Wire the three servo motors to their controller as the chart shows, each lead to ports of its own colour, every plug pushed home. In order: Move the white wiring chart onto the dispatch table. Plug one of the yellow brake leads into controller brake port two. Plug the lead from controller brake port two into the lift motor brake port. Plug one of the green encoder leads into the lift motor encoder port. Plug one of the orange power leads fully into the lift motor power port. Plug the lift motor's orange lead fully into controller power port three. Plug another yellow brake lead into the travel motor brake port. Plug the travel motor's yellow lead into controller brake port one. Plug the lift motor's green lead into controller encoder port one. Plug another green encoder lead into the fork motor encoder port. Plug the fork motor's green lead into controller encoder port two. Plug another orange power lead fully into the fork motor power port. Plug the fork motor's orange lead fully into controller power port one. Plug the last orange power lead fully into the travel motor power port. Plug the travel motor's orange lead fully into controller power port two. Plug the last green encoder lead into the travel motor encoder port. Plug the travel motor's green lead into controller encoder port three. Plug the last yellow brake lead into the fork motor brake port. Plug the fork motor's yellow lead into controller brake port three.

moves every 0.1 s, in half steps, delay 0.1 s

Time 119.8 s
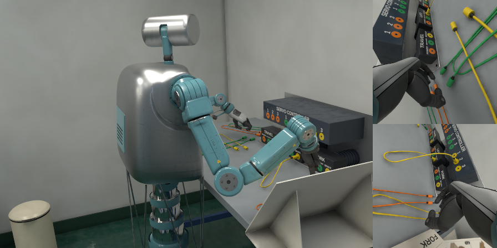C516 R600643554524597490540500592012t518528607i517566607m506543574e523632528 L567659748532587538424500565016t517476607i518434608m506457575e468614725

Lt501499500i500499500m499500500
Lt500498500m500500501
Lt500500501i499494502
hold
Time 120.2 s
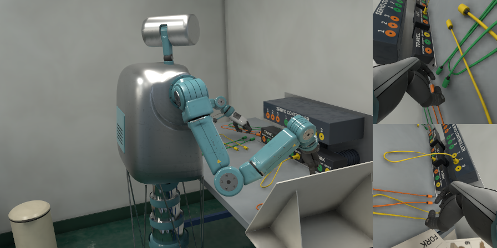C516 R600643554524597490540500592012t518528607i517566607m506543574e523632528 L567662748533587538424500565012t517473606i518435607m506457574e468615724

hold
hold
L498500501
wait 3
L503514501500498500500
L503530501
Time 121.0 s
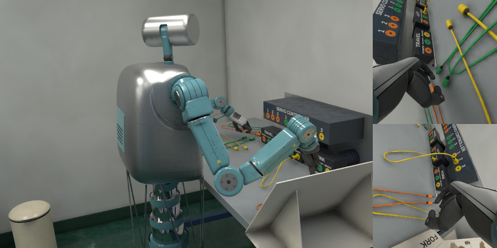C516 R600643554524597490540500592012t518528607i517566607m506543574e523633528 L567662748532587538424500565012t517472606i518434607m506457574e468615724

L503534501499498498500
L500530500
L502524499500500500500
L503520496
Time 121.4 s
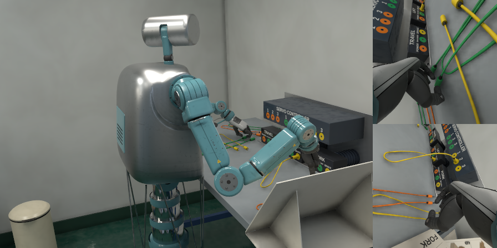C516 R600643554524597490540500592012t518528607i517566607m506543574e523633528 L567668748532587538423501564012t517472606i518434607m506457574e469617722

hold
hold
L500500500
Lt500495500i500505500
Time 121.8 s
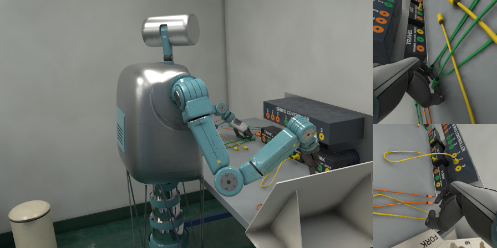C516 R600643554524597490540500592012t518528607i517566607m506543574e523632528 L568670748532587538423500564012t517472606i518434607m506457574e470618721

hold
L500500500i500505500
Li500505500
Lt500501500i500501500
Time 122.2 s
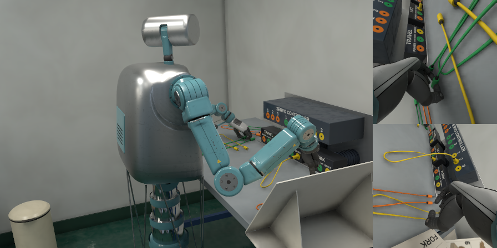C516 R600643554524597490540500592012t518528607i517566607m506543574e523632528 L568670748532587538423500564005t517468607i518439608m506457574e470618721

Lt500501499i500501499m500500499
Lt501499498i501502498m500500497
hold
Lt500497499i500503499m500500497
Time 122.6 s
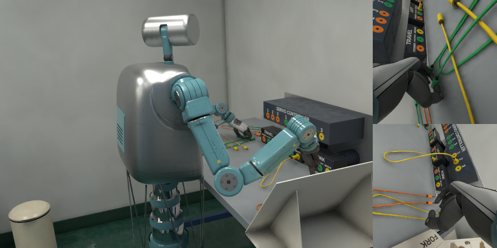C516 R600643554524597490540500592012t518528607i517566607m506543574e523632528 L568670748532587538423500564005t518468606i519440607m506457572e470618721

Lm500500497
L500496500m500500497
L500492500t500498499i500504499m500500497
L500484500i501504499m500500497
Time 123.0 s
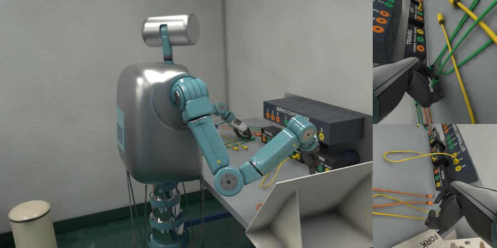C516 R600643554524597490540500592012t518528607i517566607m506543574e523633528 L568670748532587538423500564004t518467606i518440608m507456568e470618721

L500474500t500498499m500500497
L500476500
L500486500
hold
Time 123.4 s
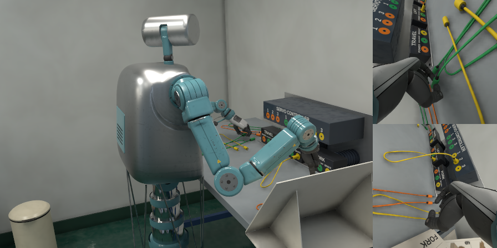C516 R600643554524597490540500592012t518528607i517566607m506543574e523632528 L568666748532587538423500564003t518467606i519441608m507456565e469617723

hold
hold
L499472498t501495498i501507497m500499500
L501440493499504498500t501492497i502510495m500499499
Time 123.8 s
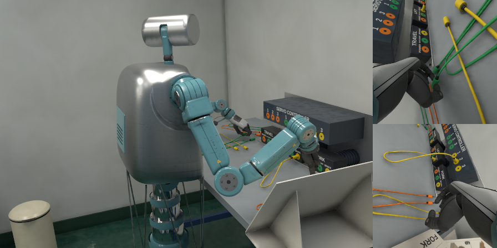C516 R600643554524597490540500592012t518528607i517566607m506543574e523633528 L568665748532587538423500564003t518467606i519441608m507456565e469617723

L504414480496508497500t501491496
L507406463496508497500t501490496i502511494m500499499
L509404449496508497500m500499499
L509408440496508497500
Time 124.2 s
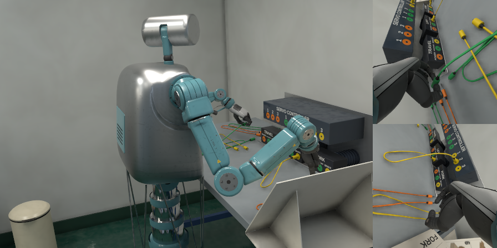C516 R600643554524597490540500592012t518528607i517566607m506543574e523632528 L569647742536586535427503568003t518467606i521442608m507455564e467613726

L510412433497508499500m500500499
L512418428497508499500e522492500
L512420423496508497500
L513424421496508497500
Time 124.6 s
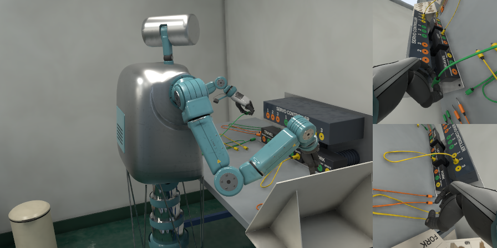C516 R600643554524597490540500592012t518528607i517566607m506543574e523632528 L571628727539586532431505572003t518466606i521442608m507455563e470610728

L513430416496508497500
L513434412496508497500
L511440408497508499500
L510444404497508499500
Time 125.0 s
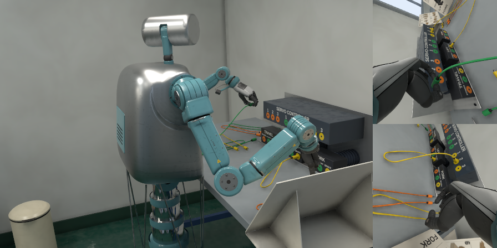C516 R600643554524597490540500592012t518528607i517566607m506543574e523632528 L574614709542586528435508575003t518466606i521442608m507455563e478608727

L510452402496508497500
L511462397496510497500
L511478393496510497500
L510492391495512498500
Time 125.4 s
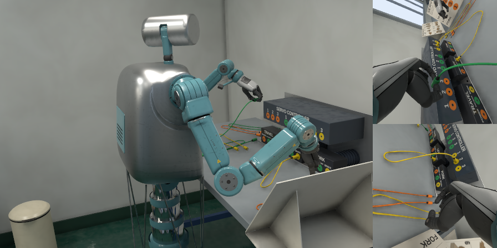C516 R600643554524597490540500592012t518528607i517566607m506543574e523632528 L576604688545586524440510579003t518466606i521442608m507455563e489607723

L507514395494512496500e535526452
L505536400494512496500
L503558410494512496500t502490496
L503574423496512497500
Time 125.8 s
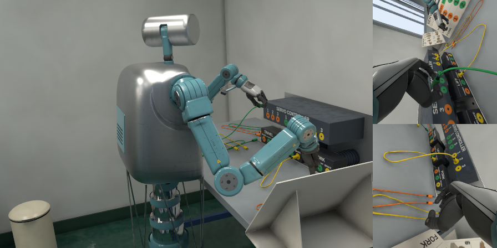C516 R600643554524597490540500592012t518528607i517566607m506543574e523632528 L578609665549586516447514583003t518466606i521442608m507455563e497611713

L504590438496512497500
L505598451495510498500
L508604465495510498500
L510608475496510497500
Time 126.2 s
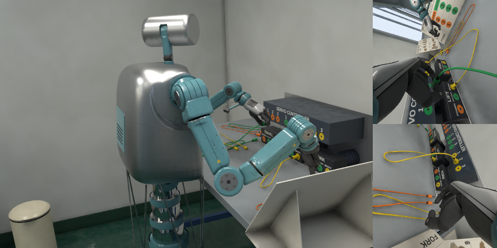C516 R600643554524597490540500592012t518528607i517566607m506543574e523632528 L579631652551586509455518587003t518466606i521442608m507455563e491623705

L513610485496510495500t503490496i499511493
L519608493494510496500
L531604505495512498500
L545596514495512498500i502510494
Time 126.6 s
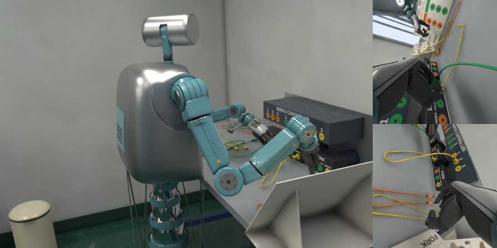C516 R600643554524597490540500592012t518528607i517566607m506543574e523632528 L583651650553585503461521589003t520467606i518442608m507455563e487626703

L560568524495510498500e539488484
L569536529496508497500
L567512523
L553502517500502500500
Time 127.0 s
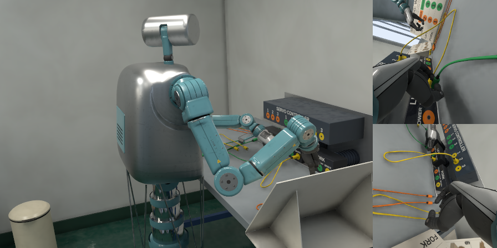C516 R600643554524597490540500592012t518528607i517566607m506543574e523632528 L597664655554584497468525591003t520467606i518442608m507455563e497623698

L529498510
hold
hold
hold
hold
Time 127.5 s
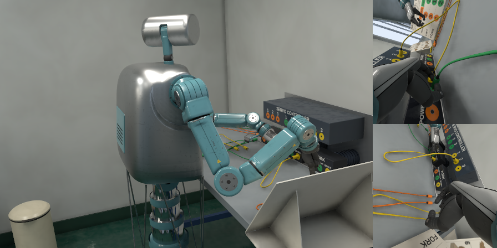C516 R600643554524597490540500592012t518528607i517566607m506543574e523632528 L601664656554584496468524592003t520467606i518442608m507455563e501621697

L510502502502514499500
L522502505501524497500
L528498507499520498500t500491496
L522500505
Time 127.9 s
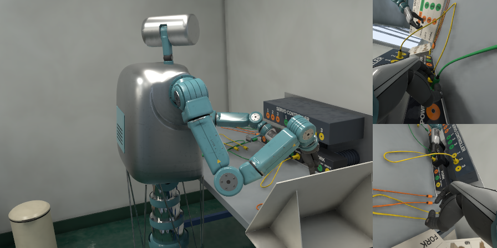C516 R600643554524597490540500592012t518528607i517566607m506543574e523632528 L603664657554584492476524594003t520467606i518442608m507455563e505618695

L512500503
hold
hold
hold
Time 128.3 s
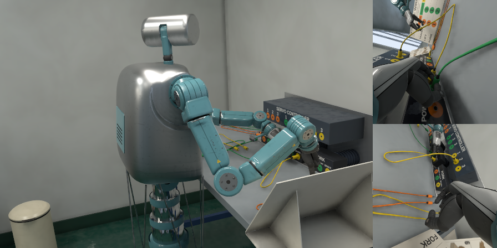C516 R600643554524597490540500592012t518528607i517566607m506543574e523632528 L605664657554584490480524595003t520467606i518442608m507455563e508616693

hold
L510498506502502499500t499489495i502512493
L515498508501508497500t500484492i504516490
L518496509501510497500
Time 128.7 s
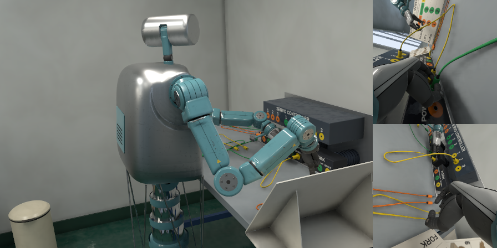C516 R600643554524597490540500592012t518528607i517566607m506543574e523632528 L606664657554584490481524595003t520466606i518442608m507455563e509616692

L519496511501510497500t499484492
hold
L512496507
hold
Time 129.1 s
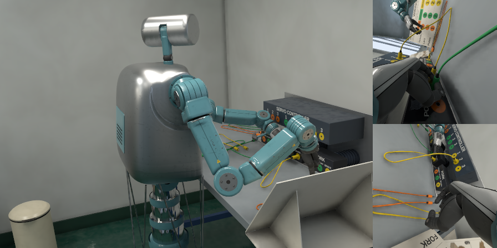C516 R600643554524597490540500592012t518528607i517566607m506543574e523632528 L607664658554583486488524596002t522466606i518442607m507455563e513612690

hold
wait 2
Lt497485492i504517489 E494500
E476500
E447500
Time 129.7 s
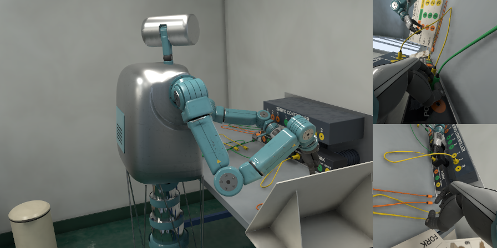C516 R600643554524597490540500592012t518528607i517566607m506543574e523632528 L607664658554583486488524596002t522466606i518442608m507455563e513612690

E415500
E386500
E363500
E348500
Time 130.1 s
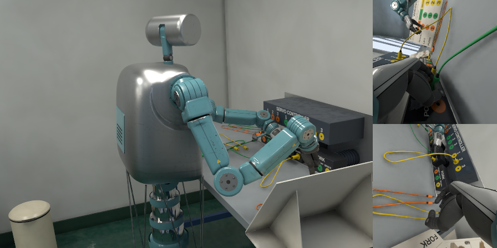C516 R600643554524597490540500592012t518528607i517566607m506543574e523632528 L607664658554583486488524596002t522466606i518442608m507455563e513612690

E341500
E344500
E357500
Lt496485493 E378500
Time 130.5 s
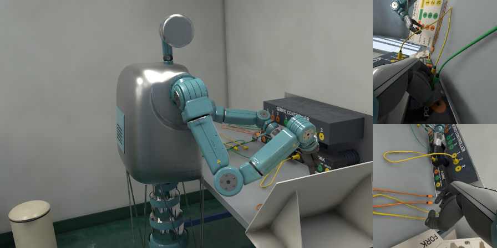C516 R600643554524597490540500592012t518528607i517566607m506543574e523632528 L607664658554583486488524596002t522466606i518442608m507455563e513612690

E406500
E439500
hold
hold
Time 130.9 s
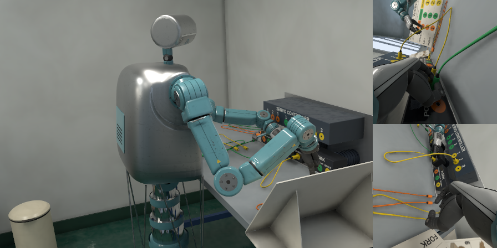C516 R600643554524597490540500592012t518528607i517566607m506543574e523632528 L607664658554583486488524596002t522466606i518442608m507455563e513612690

hold
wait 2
Lt495485492i504517488
Lt497486493i504517489
R497500508499492496500 L506498504501500497500t497493497i502509495
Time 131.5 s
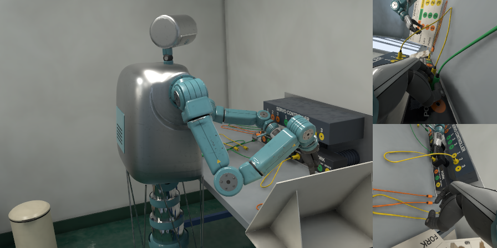C516 R600643554524597490540500592012t518528607i517566607m506543574e523632528 L607664658554583486488524596002t521466606i518442607m507455563e513612690

R488500518496482491500 L503500501t501500500i500501500
R482498531495474487500 L500500500t500501500i500499500
R480498542496470484500 Lt500501500i500498500
R486496546496470484500 Lt500502500i500498500
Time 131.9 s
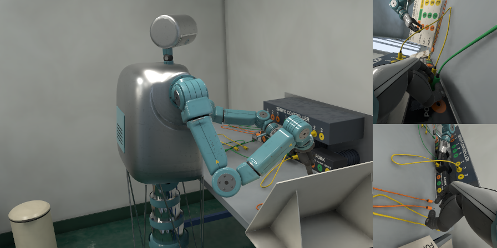C516 R598643559532594491527500596012t518528607i517566607m506543574e521633527 L607664658555582486488524596005t522467606i518440608m507455563e512613690

R496494545497470486500 Lt499503500i499497499
R515494539499470485500 L489492500t497506500i499494500m500501505
R533496536501470485500e530494512 L470478501t495506500i499495500m500502507
R552500534501470485500e541490517 L452474497t496503500m500502508
